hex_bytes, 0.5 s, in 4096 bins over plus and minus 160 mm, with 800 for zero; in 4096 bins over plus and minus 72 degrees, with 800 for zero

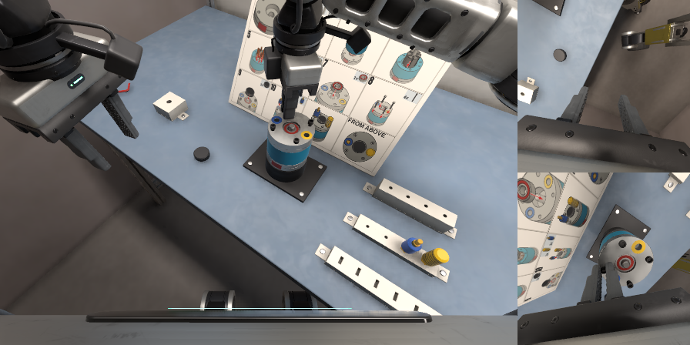R 55 298 332, 0 100 1, 14 1 -99, 9. L -199 247 204, 0 100 0, -36 0 -93, 50. Base. Head 0 57. Camera 441, 0 84 54, 100 0 0

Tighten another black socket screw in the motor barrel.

800800800801800807D8C8008008008008008008B6800800800800800
